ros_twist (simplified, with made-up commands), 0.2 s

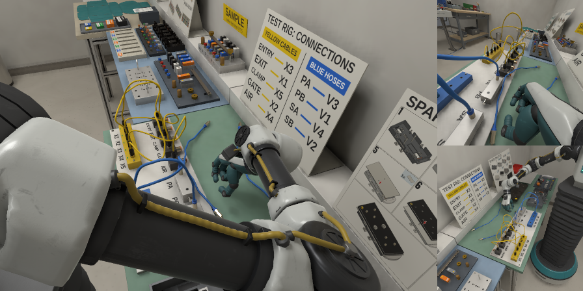R 375 -377 903, -14 40 -91, 95 31 -1, 11, tips 17 29 106, 18 65 108, 6 44 74, -10 40 66, -21 39 60. Base. Camera -151 -354 1480, 77 -4 -64, -5 -100 0

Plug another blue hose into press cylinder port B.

twist: {linear: {x: -0.002, y: -0.001, z: -0.003}, angular: {x: -0.02, y: -0.05, z: 0.02}}
gripper: {position: 0.009}
thumb: {thumb_x: 0.001, thumb_y: 0.007, thumb_z: -0.001}
index: {index_x: 0.000, index_y: -0.006, index_z: 0.000}
middle: {middle_x: 0.000, middle_y: 0.000, middle_z: 0.000}
ring: {ring_x: 0.000, ring_y: 0.000, ring_z: 0.000}
little: {little_x: 0.000, little_y: 0.000, little_z: 0.000}
cmd_vel: {linear: {x: 0.000, y: 0.000}, angular: {z: 0.00}}
